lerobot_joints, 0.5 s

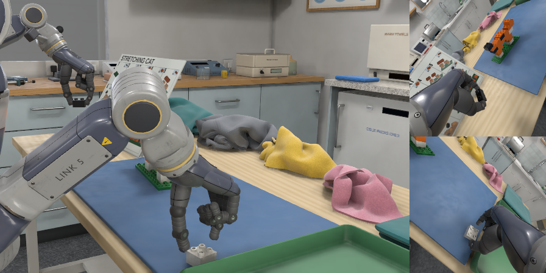R joints 7 1 28 127 26 -100 -35, 359 -289 52, 0 1 -100, 98 20 0, 26, tips 15 19 125, 15 76 126, 6 44 74, -10 40 66, -21 39 59. L joints 99 66 -69 108 90 -83 -27, 377 390 161, 1 -1 -100, -87 50 -1, 16, tips 16 -25 125, 15 -67 125, 7 -45 62, -10 -43 56, -22 -42 51. Torso joints 537. Base. Camera 44 -829 338, 50 84 -22, 86 -51 2
{"right_j1.pos": 7.3, "right_j2.pos": 1.0, "right_j3.pos": 27.9, "right_j4.pos": 127.5, "right_j5.pos": 26.1, "right_j6.pos": -100.3, "right_j7.pos": -35.3, "right_grip.pos": 27, "right_thumb_x.pos": 14.9, "right_thumb_y.pos": 18.5, "right_thumb_z.pos": 124.6, "right_index_x.pos": 15.1, "right_index_y.pos": 75.5, "right_index_z.pos": 125.7, "right_middle_x.pos": 6.0, "right_middle_y.pos": 43.6, "right_middle_z.pos": 74.0, "right_ring_x.pos": -9.8, "right_ring_y.pos": 40.0, "right_ring_z.pos": 66.3, "right_little_x.pos": -21.2, "right_little_y.pos": 39.3, "right_little_z.pos": 59.4, "left_j1.pos": 99.4, "left_j2.pos": 66.2, "left_j3.pos": -68.5, "left_j4.pos": 107.6, "left_j5.pos": 89.8, "left_j6.pos": -83.1, "left_j7.pos": -27.4, "left_grip.pos": 16, "left_thumb_x.pos": 15.6, "left_thumb_y.pos": -24.9, "left_thumb_z.pos": 124.7, "left_index_x.pos": 15.2, "left_index_y.pos": -66.7, "left_index_z.pos": 125.4, "left_middle_x.pos": 6.7, "left_middle_y.pos": -44.8, "left_middle_z.pos": 62.4, "left_ring_x.pos": -10.0, "left_ring_y.pos": -43.4, "left_ring_z.pos": 55.7, "left_little_x.pos": -21.9, "left_little_y.pos": -42.1, "left_little_z.pos": 51.1, "t1.pos": 537.4, "forward.pos": 0.0, "left.pos": 0.0, "turn_left.pos": 0.0}

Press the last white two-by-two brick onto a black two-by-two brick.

{"right_j1.pos": 7.2, "right_j2.pos": 0.4, "right_j3.pos": 27.8, "right_j4.pos": 127.0, "right_j5.pos": 26.1, "right_j6.pos": -99.2, "right_j7.pos": -35.5, "right_grip.pos": 27, "right_thumb_x.pos": 15.1, "right_thumb_y.pos": 19.2, "right_thumb_z.pos": 124.7, "right_index_x.pos": 15.0, "right_index_y.pos": 75.6, "right_index_z.pos": 125.7, "right_middle_x.pos": 5.8, "right_middle_y.pos": 43.9, "right_middle_z.pos": 73.8, "right_ring_x.pos": -9.9, "right_ring_y.pos": 40.1, "right_ring_z.pos": 65.6, "right_little_x.pos": -21.0, "right_little_y.pos": 39.3, "right_little_z.pos": 59.5, "left_j1.pos": 99.4, "left_j2.pos": 66.2, "left_j3.pos": -68.5, "left_j4.pos": 107.6, "left_j5.pos": 89.8, "left_j6.pos": -83.1, "left_j7.pos": -27.4, "left_grip.pos": 1, "left_thumb_x.pos": 16.5, "left_thumb_y.pos": -34.8, "left_thumb_z.pos": 122.6, "left_index_x.pos": 16.6, "left_index_y.pos": -56.7, "left_index_z.pos": 122.8, "left_middle_x.pos": 6.7, "left_middle_y.pos": -44.8, "left_middle_z.pos": 62.3, "left_ring_x.pos": -10.1, "left_ring_y.pos": -43.7, "left_ring_z.pos": 55.5, "left_little_x.pos": -21.5, "left_little_y.pos": -42.1, "left_little_z.pos": 51.2, "t1.pos": 537.4, "forward.pos": 0.1, "left.pos": 0.0, "turn_left.pos": 0.0}
